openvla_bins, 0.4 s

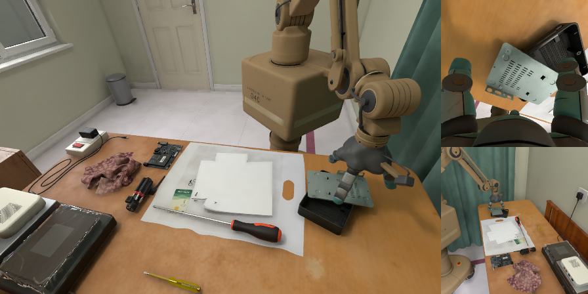R 336 78 541, 10 77 62, -95 -11 28, 133, tips 0 -80 120, 70 40 120, -70 40 120. Camera 508, -10 -77 -62

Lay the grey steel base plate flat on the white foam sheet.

129 135 133 128 128 128 255 128 128 128 128 128 128 128 128 128
